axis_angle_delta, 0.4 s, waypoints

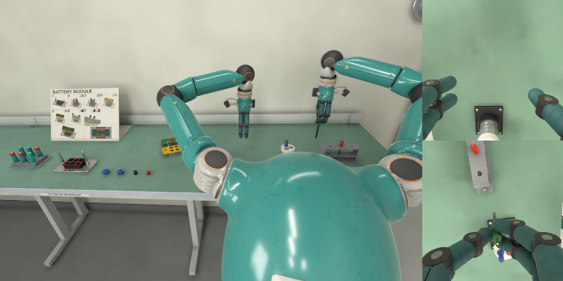R 495 -149 215, 0 0 -100, -100 0 0, 1, tips 0 -9 145, 12 9 146, -12 10 146. L 469 159 177, 0 0 -100, 100 1 0, 85, tips 0 52 146, 12 -50 146, -12 -50 146. Camera -411 143 645, 84 16 -51, 15 -99 -5

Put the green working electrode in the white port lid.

right position: -2.1 9.9 -0.7; rotation: 0.94 -0.07 0.34 0.1; gripper: 0.0; thumb: 0.0 0.8 -0.3; index: 0.0 -0.6 -0.2; middle: 0.0 -0.7 -0.3
left position: 0.0 0.0 0.0; gripper: 8.5; thumb: 0.0 0.0 0.0; index: 0.0 0.0 0.0; middle: 0.0 0.0 0.0
